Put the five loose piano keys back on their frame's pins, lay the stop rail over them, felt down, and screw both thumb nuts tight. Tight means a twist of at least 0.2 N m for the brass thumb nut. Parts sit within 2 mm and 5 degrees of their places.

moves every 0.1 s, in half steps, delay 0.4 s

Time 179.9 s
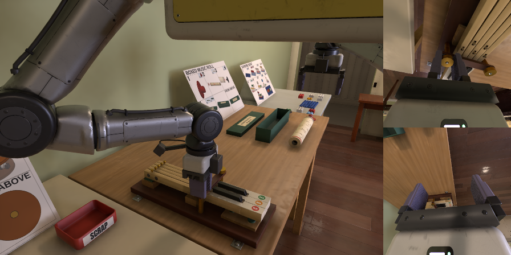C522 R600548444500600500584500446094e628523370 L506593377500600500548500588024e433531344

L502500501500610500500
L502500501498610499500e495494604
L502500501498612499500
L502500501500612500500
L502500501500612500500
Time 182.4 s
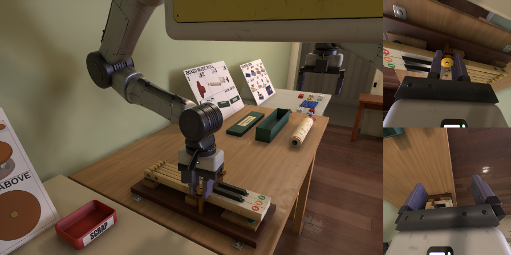C522 R600548444500600500584500446094e628524370 L506593377500600500422500562024e447524429

L500498500500572500500
L500498500500546500500
hold
hold
L500498500500500500500
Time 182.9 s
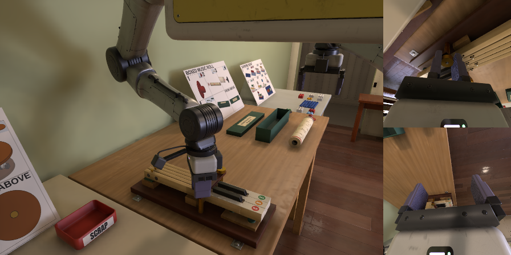C522 R600548444500600500584500446094e628524370 L506593377500600500495500600024e456522437

hold
L500498500500506500500e509496508
L500498500500516500500
L500498500499528502500
L500498500500538500500
L500498500500540500500
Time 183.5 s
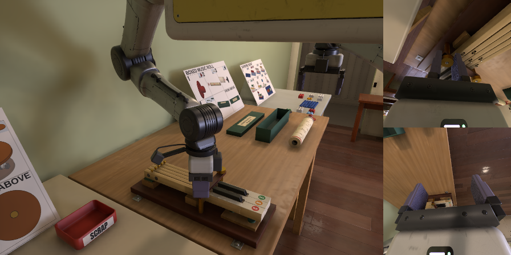C522 R600548444500600500584500446094e628524370 L506593377500600500505500600024e458521439

L500500500500534500500
L500500500500522500500
L500500500500510500500
hold
hold
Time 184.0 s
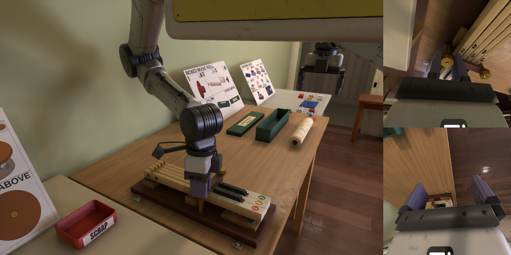C522 R600548444500600500584500446094e628523370 L506593377500600500534500594025e464520442

L500500500500500500495
hold
L500500500500504500500
L500500500500506500500
L500500500500510500500
L500500500500512500500
L500500500500512500500
L500500500500510500500
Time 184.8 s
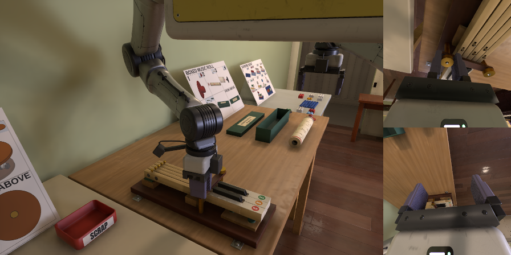C522 R600548444500600500584500446094e628523370 L506593377500600500539500592025e465520443

hold
hold
hold
hold
hold
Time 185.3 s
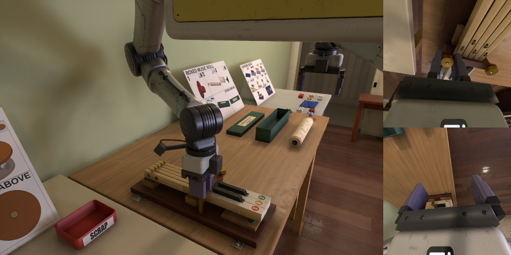C522 R600548444500600500584500446094e628523370 L506593377500600500546500589025e466519443

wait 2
L501500498500500500492
hold
L501500498500502500500
L500500500500504500500
L500498500500506500500
L500498500500508500500
hold
L500498500500506500500
hold
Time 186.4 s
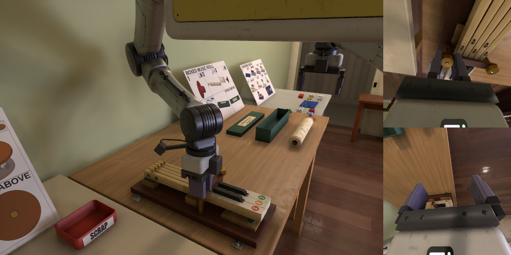C522 R600548444500600500584500446094e628523370 L506593377500600501548500588025e467519444

hold
hold
hold
hold
hold
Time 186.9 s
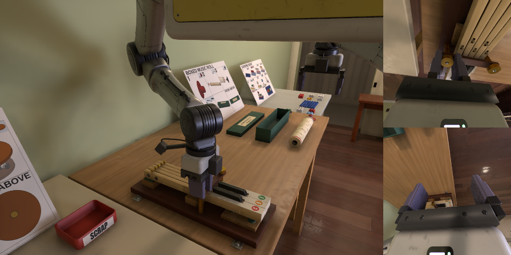C522 R600548444500600500584500446094e628523370 L506593377500600501551500586025e467519444

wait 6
L500496500500502500500
L500496500500506500500
L500496500500508500500
L500496500500510500500
L500498500500510500500
hold
L500498500500504500500
hold
hold
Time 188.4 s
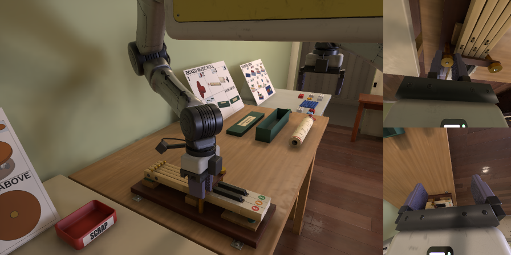C522 R600548444500600500584500446094e628523370 L506593377500600501555500583025e468519444

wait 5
L500498500500502500515
L500498500500502500512
hold
hold
hold
hold
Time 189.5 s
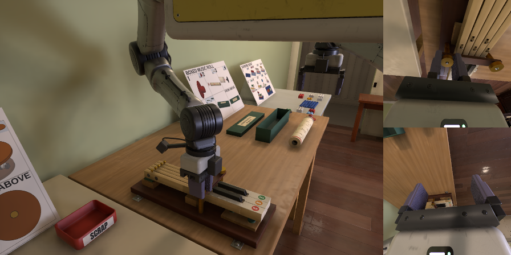C522 R600548444500600500584500446094e628523370 L506593377500600501557500582025e469519445

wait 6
L500496500500500500515
L500488500500500500534
L500482500
L500478500500500500540
L500474500500500500540
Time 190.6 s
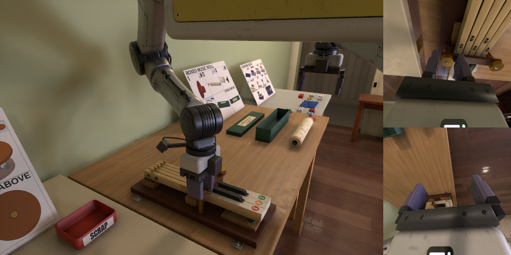C522 R600548444500600500584500446094e628523370 L506593377500600501557500582037e469519445

L500472500500500500535
L500476500
L500482500
hold
hold
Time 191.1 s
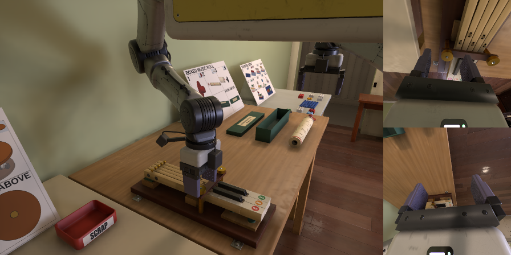C522 R600548444500600500584500446094e628523370 L506587377500600500557500582072e468517446

hold
R500496500 L500496500
R500486500e500486500 L500486500e496486500
R500472500e500470500 L500472500e496470500
R499458502e500456500 L500458500e498456499
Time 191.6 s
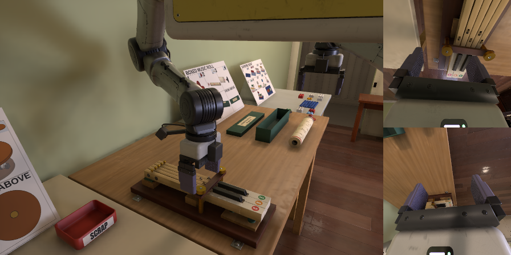C522 R600548444500600500584500446094e628523370 L506584377500600500557500582094e468516446

R500448500e502452501 L502448501e499452502
R500444500e501452503 L500444500e499450502
R500446500e501452503 L500448500e499452502
R500450500e501454503 L500450500e499452502
R500456500e500456500 L500456500e500456500
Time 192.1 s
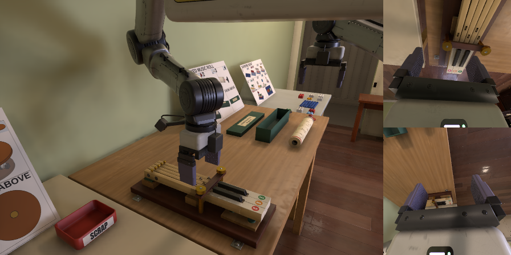C522 R600540444500600500584500446094e629516371 L506576377500600500557500582094e468508446

R500458500e500456500 L500456500e500456500
R500458500e500456500 L500458500e500456500
R500458500e500456500 L500458500e502456501
R500460500e500458500 L500460500e500456500
R500468500e499460497 L500468500e501460498
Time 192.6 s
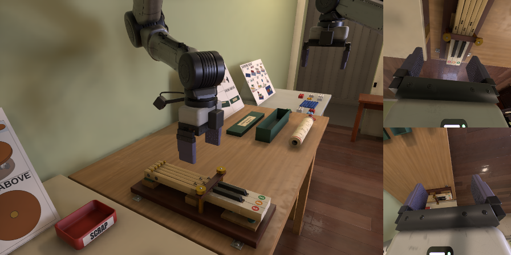C522 R600527444500600500584500446094e629504371 L506563377500600501557500582094e467497447

R500482500e499474497 L500482500e501472498
hold
hold
hold
hold
